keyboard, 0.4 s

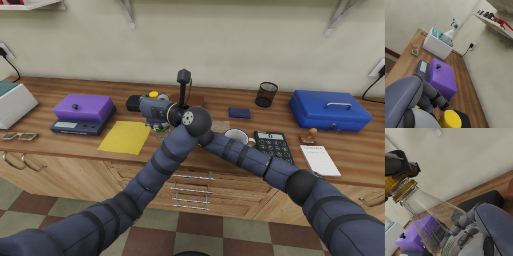R -163 428 452, -99 15 -5, -6 -9 99, 11, tips 18 22 122, 20 53 122, 5 44 123, -12 51 119, -27 63 109. L -126 316 448, -17 31 94, 98 0 17, 14, tips 16 -26 124, 15 -65 126, 6 -45 63, -10 -43 56, -22 -41 51. Camera 1367, 0 72 69, 100 0 0

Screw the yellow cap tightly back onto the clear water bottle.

R> x11 L> r1 w2 e4 x14 thumb 0 -9 -2 index 1 8 -3
